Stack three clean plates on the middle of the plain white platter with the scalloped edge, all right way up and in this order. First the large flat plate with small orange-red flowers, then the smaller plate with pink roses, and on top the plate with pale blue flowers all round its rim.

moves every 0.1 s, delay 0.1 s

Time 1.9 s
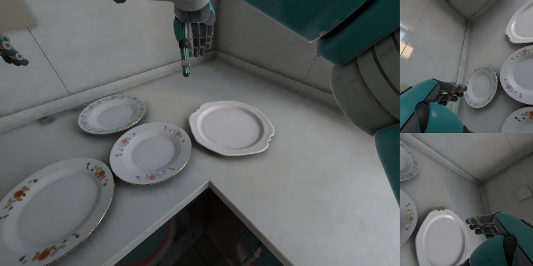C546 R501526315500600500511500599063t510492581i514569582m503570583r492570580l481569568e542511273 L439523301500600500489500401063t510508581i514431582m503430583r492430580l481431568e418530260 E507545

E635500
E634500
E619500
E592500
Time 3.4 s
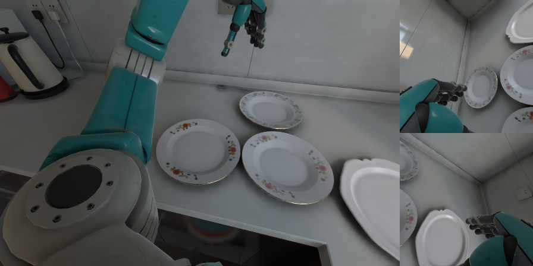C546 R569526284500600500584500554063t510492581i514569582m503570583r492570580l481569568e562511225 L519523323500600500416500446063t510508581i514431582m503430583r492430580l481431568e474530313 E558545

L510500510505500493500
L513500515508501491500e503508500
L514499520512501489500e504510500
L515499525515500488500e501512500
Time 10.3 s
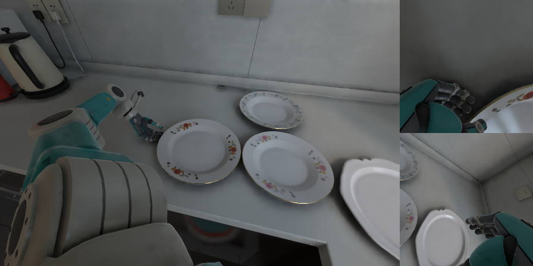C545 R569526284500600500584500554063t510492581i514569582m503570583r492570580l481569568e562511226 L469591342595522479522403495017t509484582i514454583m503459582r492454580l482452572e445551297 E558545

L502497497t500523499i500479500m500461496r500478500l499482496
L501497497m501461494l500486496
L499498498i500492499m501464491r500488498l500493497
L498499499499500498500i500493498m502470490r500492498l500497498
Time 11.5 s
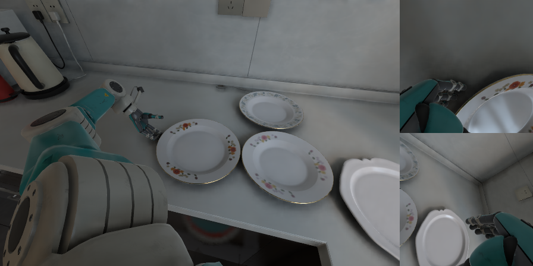C545 R569526284500600500584500554063t510492581i514569582m503570583r492570580l481569568e562511226 L471586342596518479518402496063t509508581i514429581m503425581r492428580l482433568e443550296 E558545

L502499498500500499500m501489494
L503500497m501490495
L505500496m501493497
L507501495m501495498
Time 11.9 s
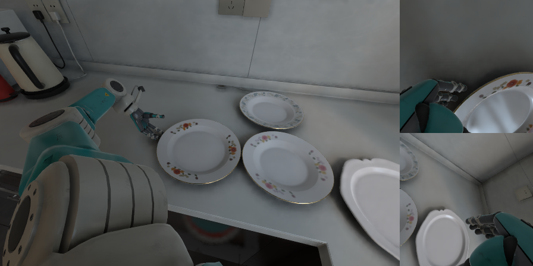C545 R569526284500600500584500554063t510492581i514569582m503570583r492570580l481569568e562511225 L472585341596518479517402497063t509508581i514430582m503422580r492430580l482432568e443550295 E558545

L507501495m501497499
Lm500498500
Lm500499500
L501500497m499500501
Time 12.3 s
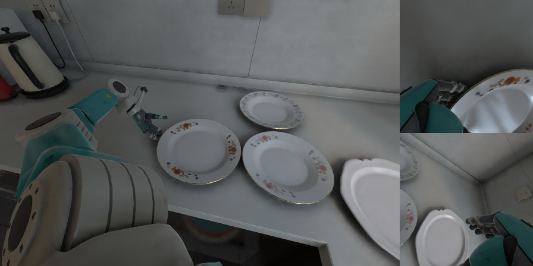C546 R569526284500600499584500554063t510492581i514569582m503570583r492570580l481569568e562511225 L474586341596518479518402496063t509508581i514430582m504423580r492430580l482432568e443551294 E558545

Lm499501501
Lm499502501
Lm499502501
Lm499503501
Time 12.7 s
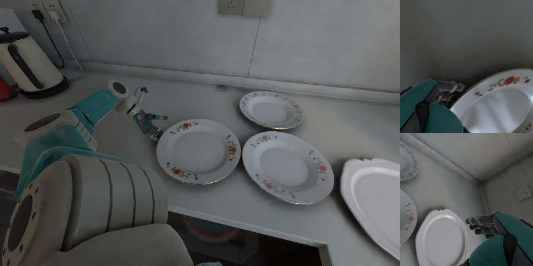C546 R569526284500600500584500554063t510492581i514569582m503570583r492570580l481569568e562511225 L474586340596518479517402497063t509508581i514430582m503425582r492430580l482432568e442551294 E558545

Lm500504501
Lm500504500
hold
hold
L501499497
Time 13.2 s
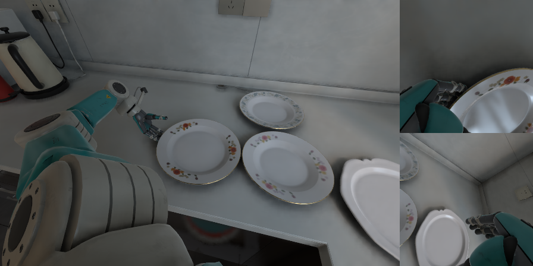C546 R569526284500600500584500554063t510492581i514569582m503570583r492570580l481569568e562511225 L474586340596517479517402497063t509508581i514430582m503430583r492430580l482432568e442551293 E558545

L502499497
L503499497
L505499497
L506499496501500500500
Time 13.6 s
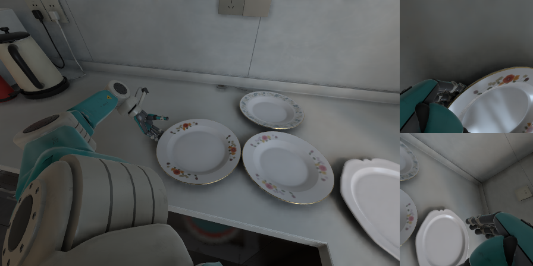C546 R569526284500600500584500554063t510492581i514569582m503570583r492570580l481569568e562511225 L475586340596517479517402496063t509508581i514430582m503430582r492430580l482432568e442551293 E558545

L506499496
L506499496
L506499496
L506498496i500502501
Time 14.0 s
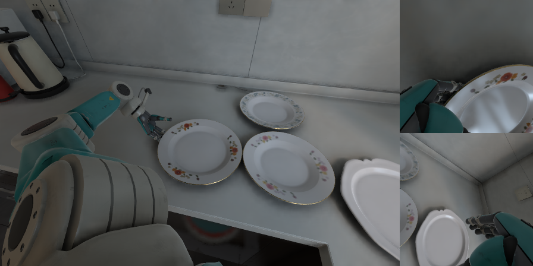C546 R569526284500600499584500554063t510492581i514569582m503570583r492570580l481569568e563511224 L478586339596518479517402496063t509508581i514429582m503430582r492430580l482431568e442552292 E558545

L505498497
L503499498
Li499503501
hold
hold
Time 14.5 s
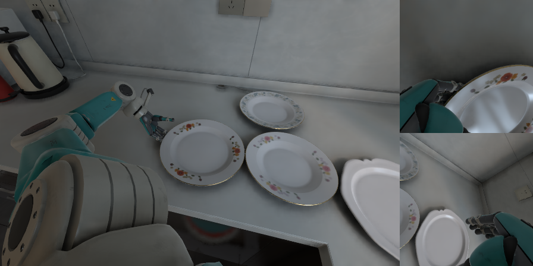C546 R569526284500600500584500554063t510492581i514569582m503570583r492570580l481569568e563511224 L479586338596518479517402496063t509508581i514430582m503430582r492430580l482431567e441552292 E558545

L500499498501500501500t500486501i500501500m500511500r500511500
L500499498502500502500t500485501m500512500r500513500
L500500497502500503500t500487500m500512500r500512500
L499501497502500504500t500490500m500497500r500497500
L499501498502500504500t500498500i500503501m500501500r500501500l500501500
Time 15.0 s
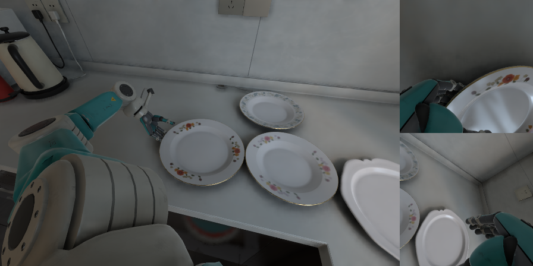C546 R569526284500600499584500554063t510492581i514569582m503570583r492570580l481569568e562511224 L479586338596521479520402494049t509494582i514431582m503439583r492440580l482432568e441552291 E558545

L500501498502500503500t501490499i500510502m500504500
L500501497502500503500t503474492i500521501m500513499r500504500l500502501
L500501498502500504500t505462481i500527498m500516498r500507500l500503502
L500501498502499504500t504469481i500523496m500514497r500507500l500503502
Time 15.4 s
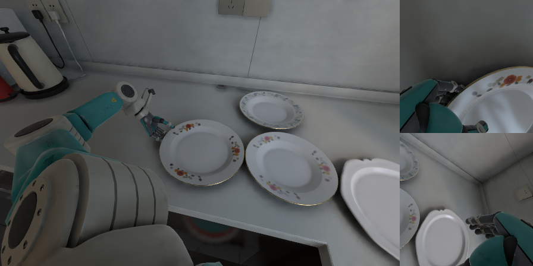C546 R569526284500600499584500554063t510492581i514569582m503570583r492570580l481569568e562511225 L479588338594526480525404491030t510481581i514441584m503441583r492440580l482435569e440551291 E558545

L500501498502499503500t503480486i500523492m500517496r500507500l500503501
L500501498502500503500t497528511i500503499m500504501r500509500l500515502
L500500498502500503500t497534511
L500500498502500503500t497536508i498502500m501503501
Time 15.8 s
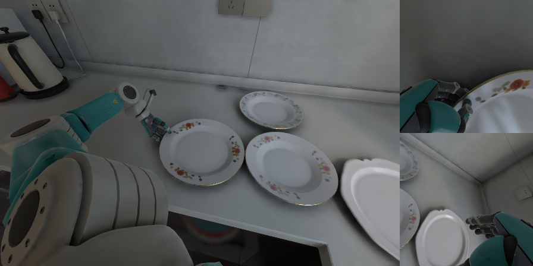C546 R569526284500600500584500554063t510492581i514569582m503570583r492570580l481569568e562511225 L479589338593532481530405488000t512463574i515453583m502453582r492449580l482442572e440551290 E558545

L499500498502500504500t499511501l500503499
L499501499502500504500t500496500e502504500
L499501499502500503500t500491500
L499501498502500503500t500494500i500502500m500502499
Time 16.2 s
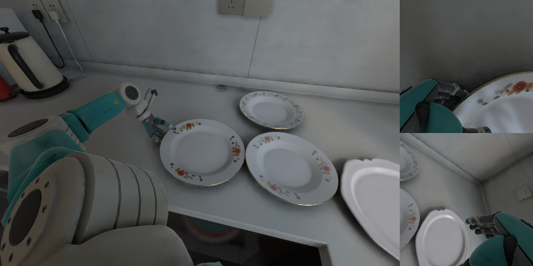C546 R569526284500600500584500554063t510492581i514569582m503570583r492570580l481569568e562511225 L479590338591538482536408486027t510490582i513454583m503454584r492453580l482452572e439551290 E558545

L499501498502500504500
L500501498502499504500
L500501498502499503500
Lm500501499
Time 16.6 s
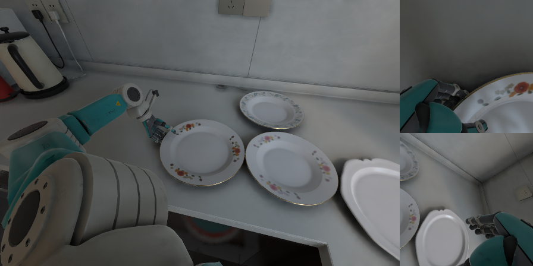C546 R569526284500600500584500554063t510492581i514569582m503570583r492570580l481569568e562511225 L479591338589543484541410484021t510485583i513454583m503454583r492453580l482452572e439551289 E558545

L500500498501500501500i500502499
hold
Lm500499500
L499499499i501500500
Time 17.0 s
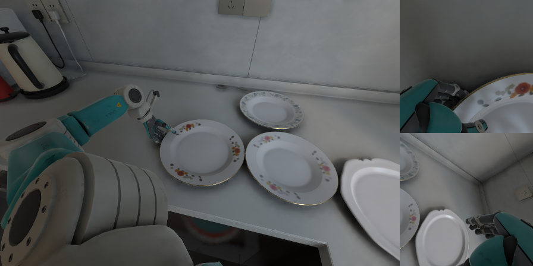C546 R569526284500600499584500554063t510492581i514569582m503570583r492570580l481569568e562511225 L479591338588545485542411482019t510484583i513455582m503455582r492453580l482452572e439551289 E558545

hold
L500499498
L501500498i500499500
L501501498
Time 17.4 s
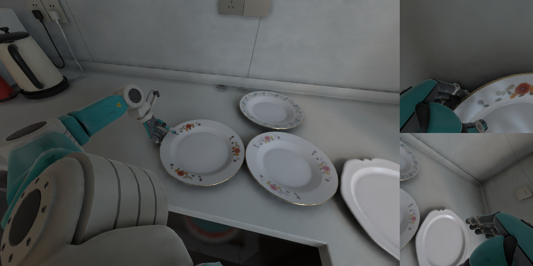C546 R569526284500600500584500554063t510492581i514569582m503570583r492570580l481569568e562511225 L479591338588545485542411482020t510484583i514455582m503454583r492453580l482452572e439551289 E558545

L501501498500501500500
L501501497
L502500497
hold
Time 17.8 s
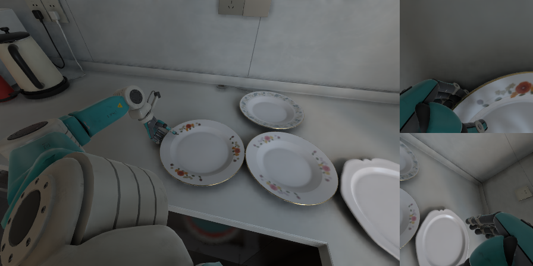C546 R569526284500600500584500554063t510492581i514569582m503570583r492570580l481569568e562511225 L479592338588545484542411482020t510484583i514454582m503455582r492453580l482452572e439552289 E558545

L503500498m499498501
L504500497
L505500497m499497501
L504499498
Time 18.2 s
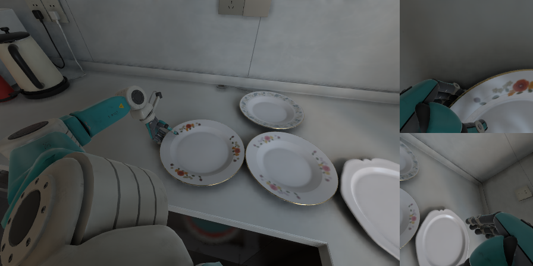C546 R569526284500600499584500554063t510492581i514569582m503570583r492570580l481569568e562511225 L480592337588545484542411482020t510484583i514454582m503456583r492453580l482452572e439551289 E558545

hold
Lm500497500
L500500498m500497500
hold
L500500498499500499500t500494499i500504500m500504500r500505500l500505500
L500499499498500497500
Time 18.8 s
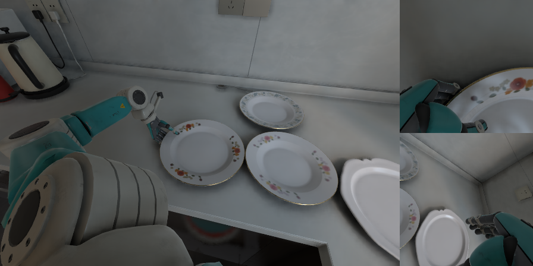C546 R569526284500600500584500554063t510492581i514569582m503570583r492570580l481569568e562511225 L481592337588545484542411482020t510484582i514454582m502455582r492454580l482453572e439551290 E558545

L500499499497500495500t500494500i500504500m500505500r500505500l500505500
L499498499496500494500t500496500i500499500m500499500r499500500l500505500
L498497499496500493500t500497500r500499500l500505500
L498496499496500492500t500495500l500499500
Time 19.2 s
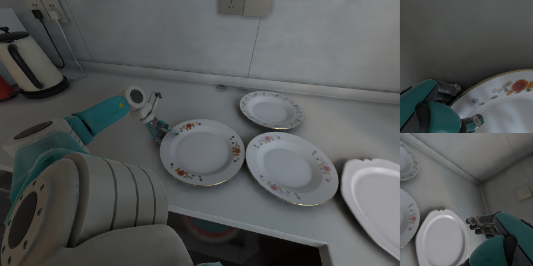C546 R569526284500600499584500554063t510492581i514569582m503570583r492570580l481569568e562511225 L481592337591538482536408487011t510477582i514457583m502457583r491457580l482458572e440552290 E558545

L498496498495500491500
L498497498495500492500t500496500
L498498499496500493500t500494499i500502499m500502499l500501500
L498498499497500495500t502484492i499509497m501506498r500503499
